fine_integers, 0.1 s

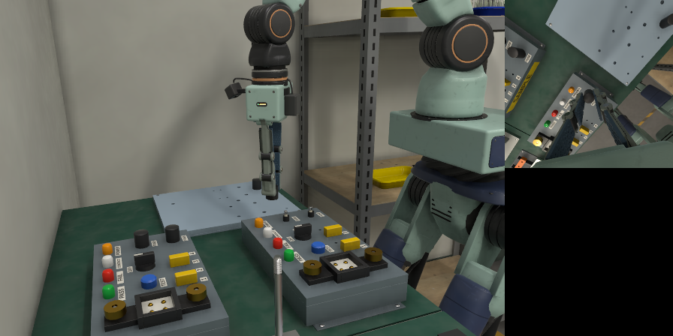R 438 4 104, 0 -1 -100, -63 -78 1, 23. Base. Camera 713 704 348, -31 -91 -28, -94 33 -3
43773,388,10373,29528,-10443,85,2270,0,0,0

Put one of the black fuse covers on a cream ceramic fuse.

42536,2158,9873,30980,-4893,-15,0,-6,15,0
